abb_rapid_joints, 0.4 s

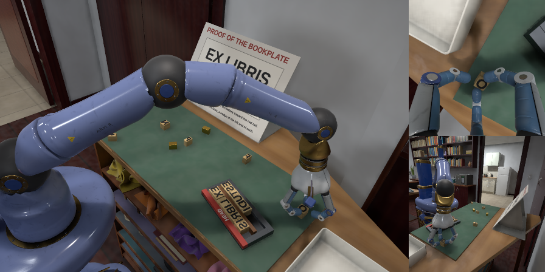R joints 27 55 -11 60 1 60 -126, 573 -365 29, 1 -17 -99, -5 98 -17, 28, tips 0 -21 133, 19 11 133, -20 11 133. Torso joints 452. Base. Camera 55 -555 642, 51 59 -62, 77 -64 4
MoveAbsJ [26.8,54.9,-11.0,60.0,1.2,59.9,-126.3], vmax, fine, tool0;
g_MoveTo 27.6;
Set_thumb [0.0,-20.9,132.6];
Set_index [19.3,10.6,133.1];
Set_middle [-19.6,11.0,132.8];
Set_torso [451.9];
Set_base [0.0,0.0,0.0];

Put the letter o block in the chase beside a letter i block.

MoveAbsJ [26.8,54.8,-11.1,60.2,1.1,59.9,-126.2], vmax, fine, tool0;
g_MoveTo 10.3;
Set_thumb [0.0,-18.9,130.1];
Set_index [11.2,6.5,128.1];
Set_middle [-11.7,6.9,128.0];
Set_base [0.1,0.0,0.0];
